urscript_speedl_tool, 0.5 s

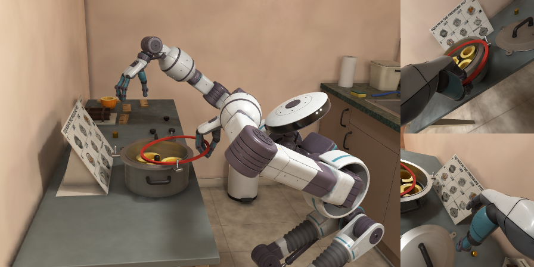R -294 484 1814, 0 100 0, -76 0 -65, 103, tips 21 -4 153, 34 119 155, 9 119 155. L 52 626 1488, 0 100 0, 100 0 8, 0, tips 22 -55 151, 34 -64 155, 7 -59 152. Base. Camera 762, 1 34 94, 100 -4 0

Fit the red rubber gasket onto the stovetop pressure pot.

speedl(in_tool([0.000, 0.000, 0.000, 0.00, 0.00, 0.00]), a=5) # right
rq_move(35) # right
set_thumb([0.000, 0.000, 0.000]) # right
set_index([0.000, 0.000, 0.000]) # right
set_middle([0.000, 0.000, 0.000]) # right
speedl(in_tool([-0.006, 0.000, 0.001, 0.01, -0.01, 0.04]), a=5) # left
rq_move(255) # left
set_thumb([0.000, 0.000, 0.000]) # left
set_index([-0.001, 0.003, 0.000]) # left
set_middle([0.000, 0.002, -0.002]) # left
set_base([0.000, 0.000, 0.000])
